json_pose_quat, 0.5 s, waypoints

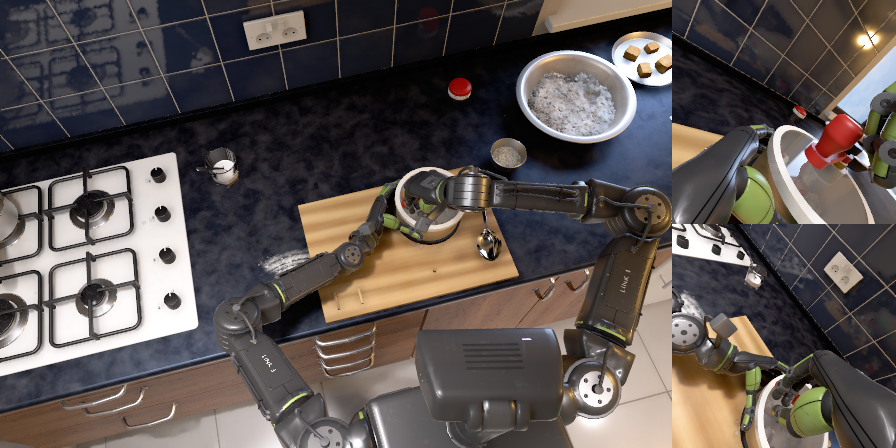R 487 -85 175, -1 -1 -100, 91 42 -1, 4, tips 15 37 124, 23 56 125, 6 56 125, -10 40 66, -22 39 59. L 550 -103 67, -1 -97 -26, -100 1 0, 96, tips 15 32 110, 21 -118 117, 4 -117 119, -13 -113 118, -27 -107 100. Base. Camera -39 186 1263, 44 -7 -89, -25 -97 -4
{"right": {"position": [0.487, -0.085, 0.175], "rotation": [0.003, -0.540, -0.842, 0.005], "gripper": 0.004, "thumb": [0.015, 0.037, 0.124], "index": [0.023, 0.056, 0.125], "middle": [0.006, 0.056, 0.125], "ring": [-0.010, 0.040, 0.066], "little": [-0.022, 0.039, 0.059]}, "left": {"position": [0.550, -0.103, 0.067], "rotation": [0.431, 0.559, -0.564, 0.429], "gripper": 0.096, "thumb": [0.015, 0.032, 0.110], "index": [0.021, -0.118, 0.117], "middle": [0.004, -0.117, 0.119], "ring": [-0.013, -0.113, 0.118], "little": [-0.027, -0.107, 0.100]}, "base": [0.000, 0.000, 0.000]}

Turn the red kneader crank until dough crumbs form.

{"right": {"position": [0.488, -0.086, 0.175], "rotation": [0.002, -0.539, -0.842, 0.002], "index": [0.024, 0.056, 0.125], "middle": [0.006, 0.057, 0.126], "little": [-0.021, 0.039, 0.059]}, "left": {"position": [0.549, -0.105, 0.067], "rotation": [0.431, 0.559, -0.565, 0.428], "thumb": [0.016, 0.030, 0.111], "index": [0.021, -0.114, 0.118], "middle": [0.004, -0.115, 0.119], "ring": [-0.013, -0.112, 0.119], "little": [-0.028, -0.109, 0.099]}}
